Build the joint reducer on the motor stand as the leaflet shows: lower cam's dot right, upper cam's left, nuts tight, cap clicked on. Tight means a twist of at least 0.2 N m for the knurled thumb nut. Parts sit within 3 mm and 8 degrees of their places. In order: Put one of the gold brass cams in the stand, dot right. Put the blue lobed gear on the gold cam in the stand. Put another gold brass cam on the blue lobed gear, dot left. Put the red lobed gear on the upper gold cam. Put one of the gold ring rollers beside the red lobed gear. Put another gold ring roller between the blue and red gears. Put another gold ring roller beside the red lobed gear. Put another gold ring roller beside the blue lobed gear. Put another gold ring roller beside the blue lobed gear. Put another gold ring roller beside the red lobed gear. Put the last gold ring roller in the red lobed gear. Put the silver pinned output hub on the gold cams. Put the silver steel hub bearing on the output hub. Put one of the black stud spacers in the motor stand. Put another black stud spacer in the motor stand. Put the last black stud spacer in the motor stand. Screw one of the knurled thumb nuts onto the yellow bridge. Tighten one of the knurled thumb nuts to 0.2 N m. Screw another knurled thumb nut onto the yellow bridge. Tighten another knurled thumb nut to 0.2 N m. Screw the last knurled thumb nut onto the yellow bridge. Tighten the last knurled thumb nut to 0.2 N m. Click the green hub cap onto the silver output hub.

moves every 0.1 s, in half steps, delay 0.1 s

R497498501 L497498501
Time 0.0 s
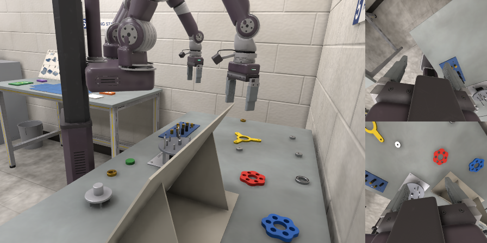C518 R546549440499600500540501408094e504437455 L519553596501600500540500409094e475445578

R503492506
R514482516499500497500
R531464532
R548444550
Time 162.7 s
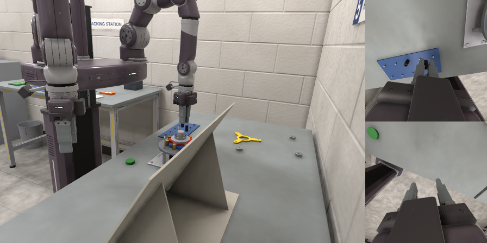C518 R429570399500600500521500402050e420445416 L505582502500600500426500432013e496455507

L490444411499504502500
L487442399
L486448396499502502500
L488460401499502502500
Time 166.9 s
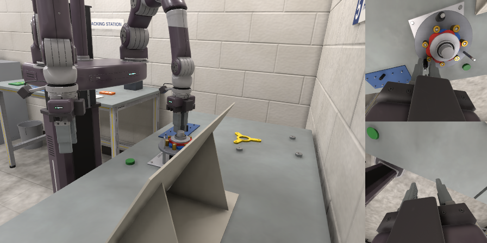C518 R429570399500600501521500402050e420445416 L501578465500600500424500435019e485457488

L502430530499498502505
L508442558499496502500
L513468583500494500500
L516498599502494501500
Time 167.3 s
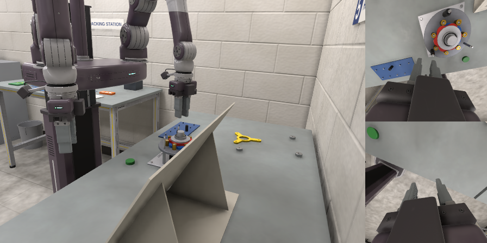C518 R429570399500600501521501402050e420445416 L503567477500600499426499433024e484446499

L517522606502494501500
L515538605502492501500
L514548604503492499500
L513552601501494498500
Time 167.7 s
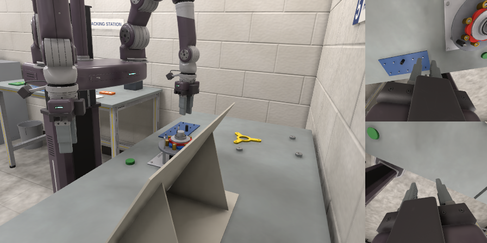C518 R429570399500600501521501402050e420445416 L507574499499600500429499429024e493450509

L512554599501494498500e560544549
L513556592501494498500e561548552
L510554580500494500500
L509540556
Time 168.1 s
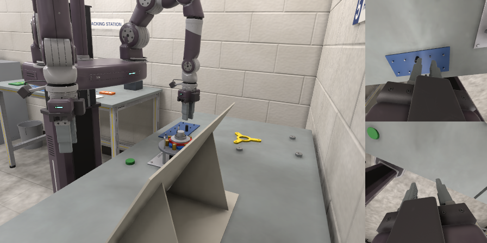C518 R429570399500600501521500402050e420445415 L511587518499600500432499426024e506460521

L504522536
L501510516
hold
hold
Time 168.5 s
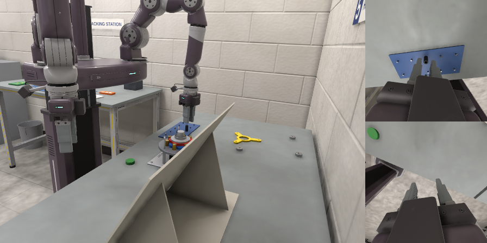C518 R429570399500600500521500402050e420445416 L511590523500600500433500426024e508463524

hold
hold
hold
hold
L499510502
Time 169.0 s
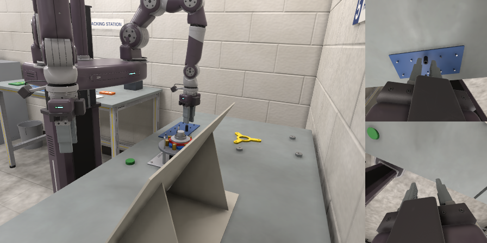C518 R429570399500600500521500402050e420445416 L512590523500600500433500426024e508463524

L499522502
L499528502
L497526501
L497514501
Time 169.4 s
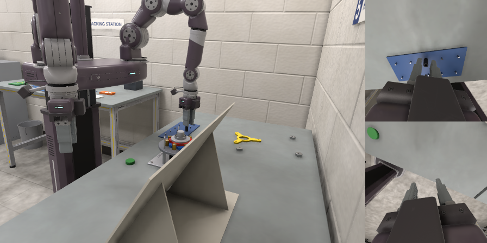C518 R429570399500600500521500402050e420445416 L512595523500600500433500426024e511469524

R497498501
L500498500
L500498500500498500476
hold
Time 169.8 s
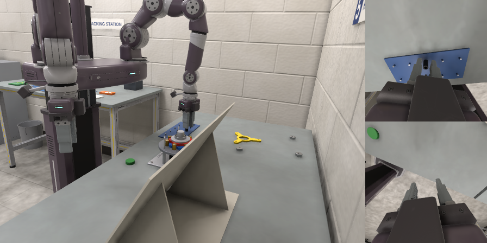C518 R429570399500600500521500402050e420445415 L511596523500600500433500426024e511469524

hold
hold
hold
hold
L499484502
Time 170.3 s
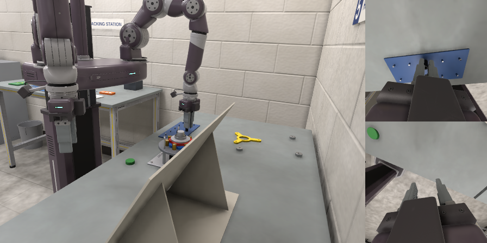C518 R429570399500600500521500402050e420445415 L512596523500600500433500425013e511469524

L498470499
L494462486498502499500
L491458466500504500500
L483454437500504500500
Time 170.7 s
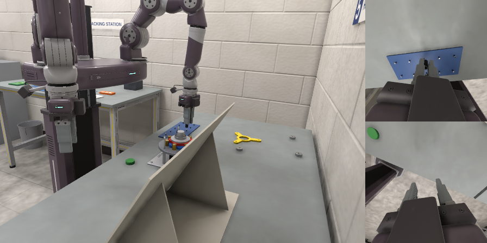C518 R429570399500600500521500402050e420445415 L511590521500600500433500426013e508464523

L474448410500506500500
L471448395500506500500
L469452394500506500500
L471454390500508500500
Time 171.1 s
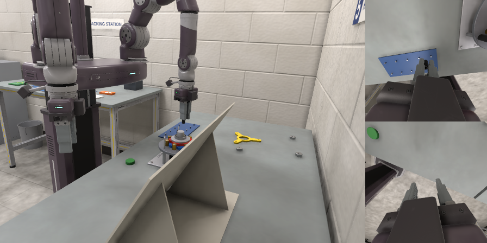C518 R429570399500600500521500402050e420445415 L505577497501600500429501429013e494452506

L470456388499508502500
L469460385499508502500
L469462385499508502500
L469466385499506502500
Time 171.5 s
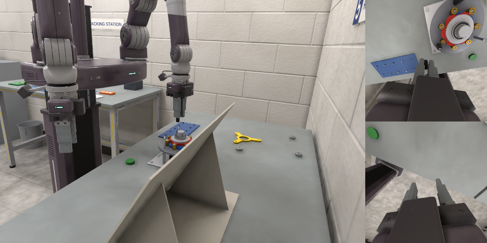C518 R429570399500600500521500402050e420445416 L498568472501600501425501434013e481447495

L469472385496506503500
L470482388496508503500
L473492396497506501500
L481506420498504499500
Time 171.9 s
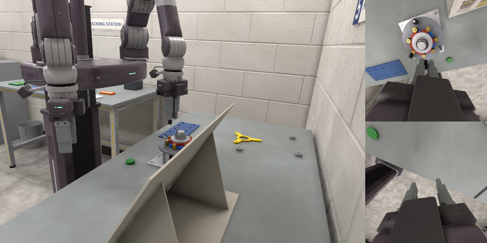C518 R429570399500600500521500402050e420445416 L491564448500600500422501438013e474451485

L487518446497504501500
L491520473
L496518491
L500510500500500500500
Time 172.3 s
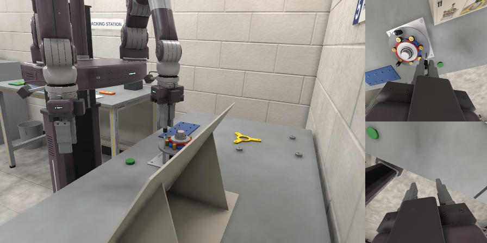C518 R429570398500600500521500402050e420445416 L489568440500600500421500439013e473455480

hold
L499498502
hold
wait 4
L499504502
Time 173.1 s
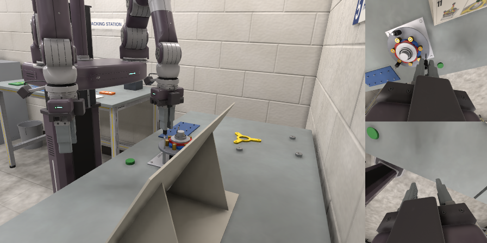C518 R429570399500600500521500402050e420445416 L489569440500600500421500439013e473456479

L499508502
L499512502
L498516504
L498522504
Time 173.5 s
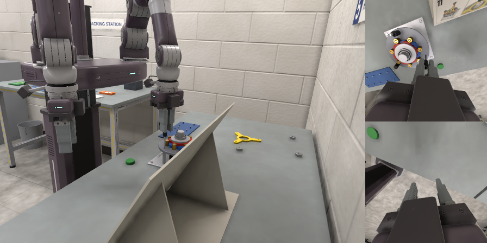C518 R429570399500600500521500402050e420445416 L489572440500600500421500439013e474458478

L499524502
L499524502
L499524502498500499500
L499524502
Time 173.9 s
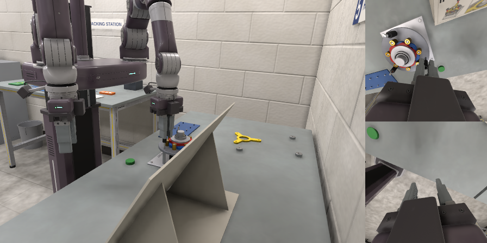C518 R429570399500600500521500402050e420445416 L489578440500600500421500439013e474463476

L501522503
L501516503
L499510502
L499504502
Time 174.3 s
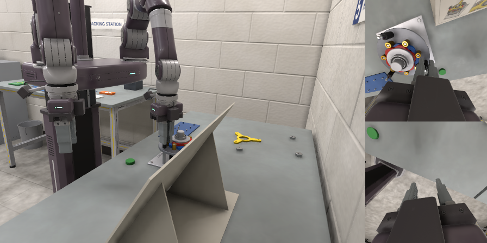C518 R429570399500600501521500402050e420445416 L489582440500600500421500439013e475466475

hold
hold
L499498502500500500510
L499498502500500500506
hold
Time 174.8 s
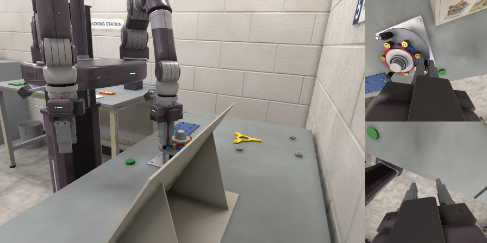C518 R429570399500600500521500402050e420445416 L489582440500600500421500439013e475466475

hold
hold
hold
L500480504
L502458505
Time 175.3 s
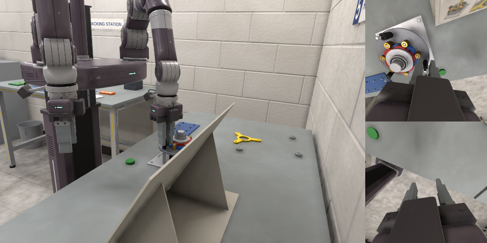C518 R429570399500600501521500402050e420445416 L489581440500600500421500439019e475465475

L515432515500502500500
L531416532500504500540
L556430554500508500540
L578458572502510501540
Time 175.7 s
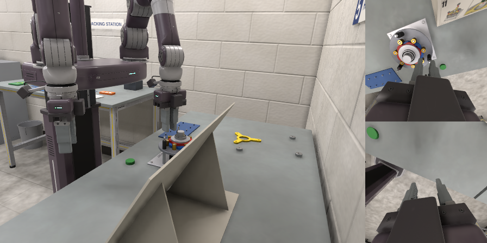C518 R429570399500600501521501402050e420445416 L494566444500600499419500441042e477453484

L589486580502512501519
L592506584502512501500
L591518585503512499500
L589526584501512498500
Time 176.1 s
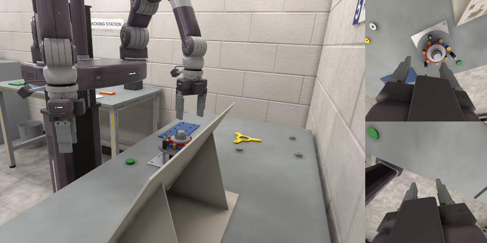C518 R429570399500600501521501402050e420445415 L514565461499600499414499448076e489452494

L588532582501512498500
L588538582501512498500
L588542582501512498500
L587546579501512498500
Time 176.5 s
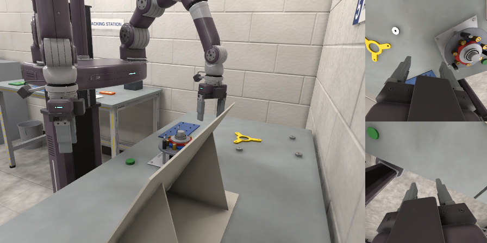C518 R429570399500600500521500402050e420445416 L534572478499600499410499456076e503459503

L587548579501512498500
L586548578501512498500
L583552579501510498500
L584554577501510498500
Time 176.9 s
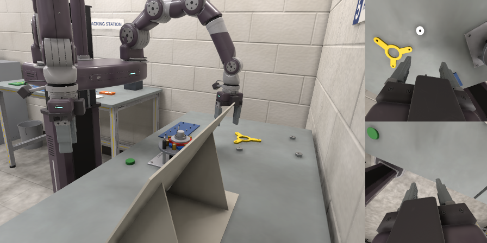C518 R429570399500600500521500402050e420445416 L551581492499600499407499464076e513469510

L580554575501512498500
L573550567500510496500
L555538551500506496500
L533524533501504498500
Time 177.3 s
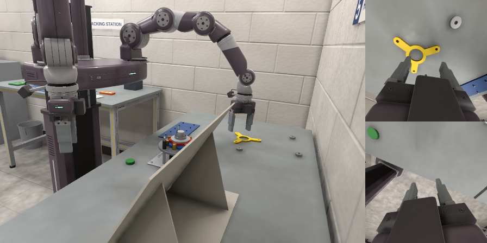C518 R429570399500600500521500402050e420445416 L570594509499600499404499471076e523488522

L516512517
hold
hold
hold
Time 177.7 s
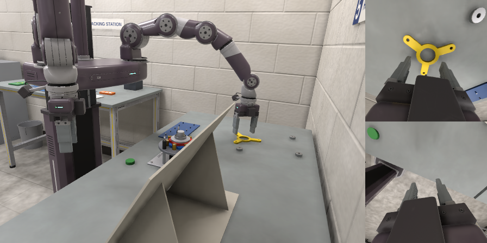C518 R429570399500600500521500402050e420445416 L574596512499600500404499473076e524492523

hold
hold
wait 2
L497510496
L497522492501502498500
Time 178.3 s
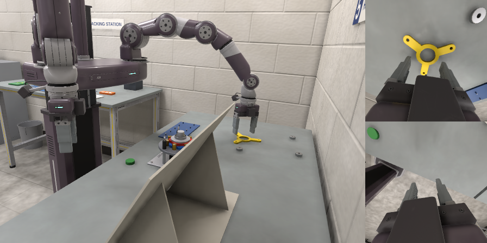C518 R429570399500600500521500402050e420445416 L574596512500600500404500473076e524491523

L498526495
L500522500
L497514501
hold
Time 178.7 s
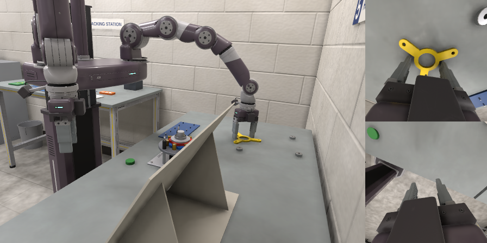C518 R429570399500600500521500402050e420445416 L574602510500600500404500474076e524496522

hold
L499498502500500500460
L499498502500500500460
L499498502498500499460
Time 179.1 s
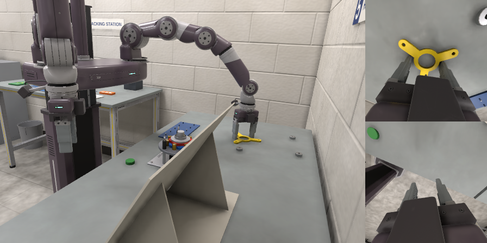C518 R429570399500600500521500402050e420445416 L574602510500600500404500474062e524497522

L497498501498500499490
L497498501500500500490
L498498499500500500490
hold
hold
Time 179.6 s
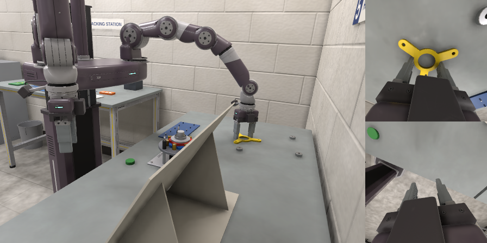C518 R429570399500600500521500402050e420445416 L574602510500600500404500474062e524497522

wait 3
L494486499
L486472493
L465456473500502500500
L441448454502504501500
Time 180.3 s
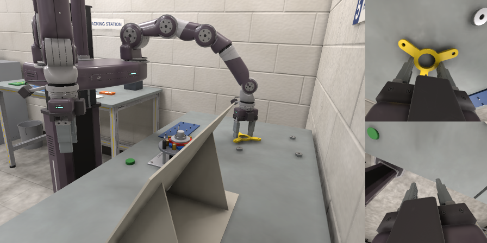C518 R429570399500600500521500402050e420445416 L572600510501600500404501474062e524493521

L424442438501506503500
L414444431499506502500
L411446429499506502500
L408448430501506503500
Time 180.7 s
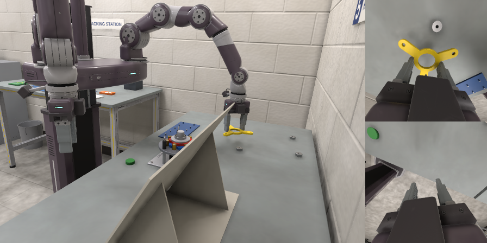C518 R429570399500600500521500402050e420445416 L555587495501600500403501478062e514472510

L408452430501506503500
L409454428499506502500
L408456425498506504500
L408458425498506504500
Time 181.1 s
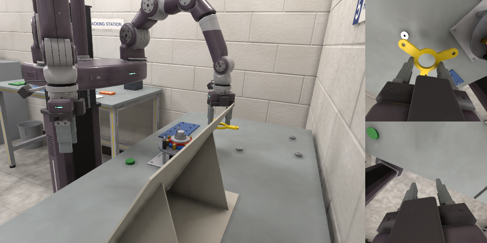C518 R429570399500600500521500402050e420445416 L535577480501600500402502482061e501460500

L407464427499506502500
L405468426499508502500
L409476428499508502500
L417486434499506502500
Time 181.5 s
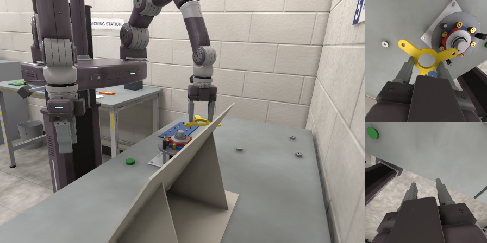C518 R429570399500600500521500402050e420445416 L514569464501600500401501487061e487454492

L435502448499504502500
L456514464
L476518481499502502500
L489516494
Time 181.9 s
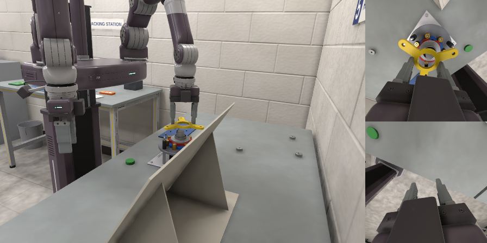C518 R429570398500600500521500402050e420445416 L502571453501600500401501490061e481456486

L497508501
L499502502
hold
hold
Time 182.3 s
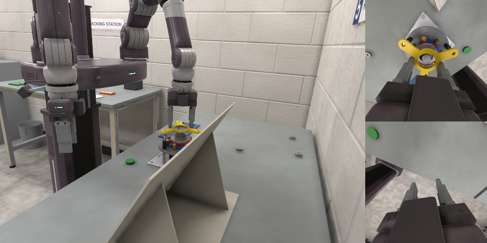C518 R429570399500600500521500402050e420445416 L501573453500600500400500490062e481457485

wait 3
L499500502
L498506504
L498512504
L501516503
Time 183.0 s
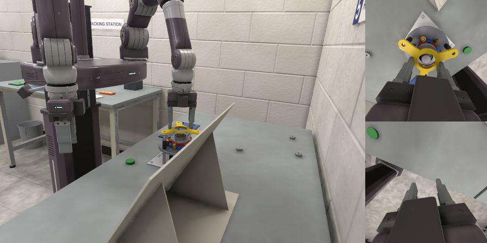C518 R429570399500600500521500402050e420445416 L501574453500600500400500490061e482458484

L501520503
L499520502
L499516502
L499510502
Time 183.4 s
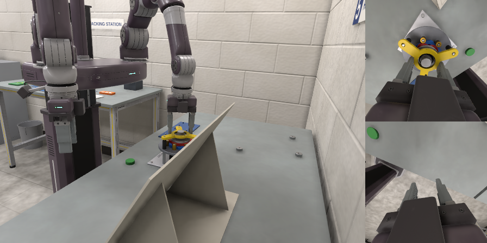C518 R429570399500600500521500402050e420445416 L501579453500600500400500490061e483461483

hold
hold
hold
L499498502500500500510
L499498502500500500509
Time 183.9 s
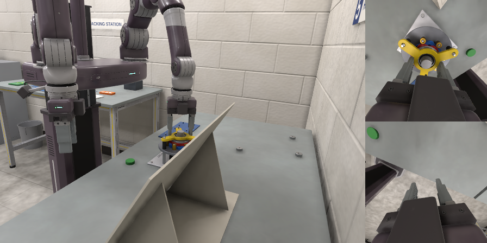C518 R429570399500600500521500402050e420445416 L501579453500600500400500490061e483462483

hold
hold
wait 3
L501482503
L504466505
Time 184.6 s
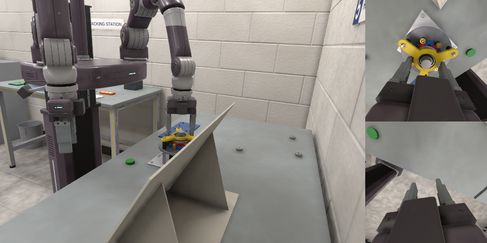C518 R429570399500600501521500402050e420445416 L501579453500600500400500490070e483461483

L519454512498492499500
L541452521500482500470
L569474531500468500500
L592502541500458500500
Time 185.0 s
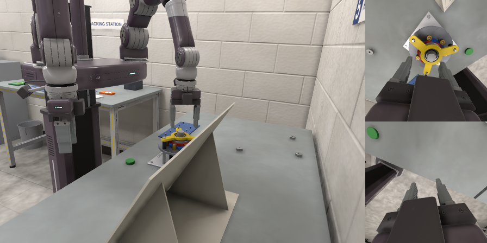C518 R429570399500600501521500402050e420445416 L508570456500600500402500481047e486456489

L600526545500456500500
L602540546500456500500
L600546545501456498500
L596550545501456498500
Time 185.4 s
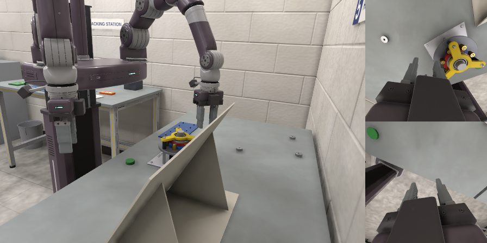C518 R429570399500600500521500402050e420445416 L527575463499600500412499453040e497462493

L594556544501458498500
L593558542499460497500
L588556539499462497500
L576552535499466497500
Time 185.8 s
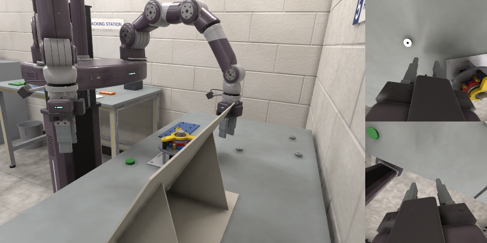C518 R429570399500600500521500402050e420445416 L551588473499600500433499425040e513482500

L554538526500474496500
L532524517502484496500
L514510507
L504502502
